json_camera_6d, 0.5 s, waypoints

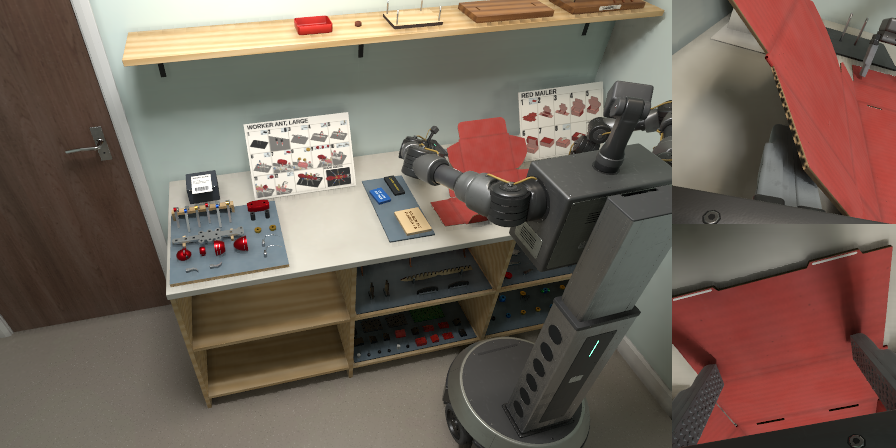R 887 -135 1984, -32 76 57, 23 64 -73, 100. L 484 -288 2012, 89 6 45, 32 63 -71, 0. Base. Camera 2037, 0 -75 -66
{"right": {"position": [0.887, -0.135, 1.984], "rotation": [0.919, 0.102, 0.380, 0.230, 0.645, -0.729], "gripper": 0.100}, "left": {"position": [0.484, -0.288, 2.012], "rotation": [0.323, -0.776, -0.541, 0.321, 0.628, -0.709], "gripper": 0.000}, "base": [0.000, 0.000, 0.000]}

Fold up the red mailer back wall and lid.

{"right": {"position": [0.889, -0.129, 1.990], "rotation": [0.920, 0.101, 0.380, 0.230, 0.646, -0.728], "gripper": 0.100}, "left": {"position": [0.484, -0.288, 2.012], "rotation": [0.323, -0.776, -0.541, 0.321, 0.628, -0.709], "gripper": 0.000}, "base": [0.000, 0.000, 0.000]}
